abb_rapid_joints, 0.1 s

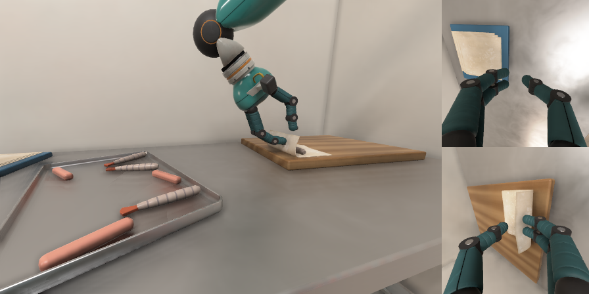R joints 145 51 -127 100 104 -93 -22, 498 -275 914, -7 -66 -75, 7 75 -66, 24, tips 0 -21 145, 12 20 147, -12 20 147. L joints 109 96 -72 118 95 -80 48, 495 322 938, 24 0 -97, -97 1 -24, 21, tips 0 20 145, 12 -18 147, -12 -18 147. Torso joints 382. Base. Head -18 12. Camera 184 -29 959, 93 -30 -21, -31 -95 0
T_ROB_R: MoveAbsJ [145.5,51.2,-127.0,100.2,103.9,-93.0,-22.5], vmax, fine, tool0;
T_ROB_R: g_MoveTo 23.7;
T_ROB_R: Set_thumb [0.0,-20.9,145.5];
T_ROB_R: Set_index [11.5,19.9,146.5];
T_ROB_R: Set_middle [-11.5,19.7,146.8];
T_ROB_L: MoveAbsJ [108.7,96.4,-71.6,117.8,94.5,-80.3,47.7], vmax, fine, tool0;
T_ROB_L: g_MoveTo 20.9;
T_ROB_L: Set_thumb [0.0,19.6,145.3];
T_ROB_L: Set_index [11.5,-18.4,146.5];
T_ROB_L: Set_middle [-11.5,-18.4,146.7];
Set_torso [381.9];
Set_base [0.0,0.0,0.0];
Set_head [-17.9,12.0];

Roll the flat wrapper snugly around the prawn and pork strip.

T_ROB_R: MoveAbsJ [145.1,53.0,-125.9,100.7,102.8,-93.6,-22.7], vmax, fine, tool0;
T_ROB_R: Set_thumb [0.0,-20.5,145.4];
T_ROB_R: Set_index [11.5,19.2,146.5];
T_ROB_R: Set_middle [-11.5,19.3,146.7];
T_ROB_L: MoveAbsJ [109.0,96.5,-71.4,117.8,94.7,-80.6,47.7], vmax, fine, tool0;
T_ROB_L: Set_thumb [0.0,19.8,145.3];
T_ROB_L: Set_index [11.5,-18.0,146.1];
T_ROB_L: Set_middle [-11.5,-18.4,147.0];
Set_torso [380.1];
Set_base [0.1,-0.1,0.0];
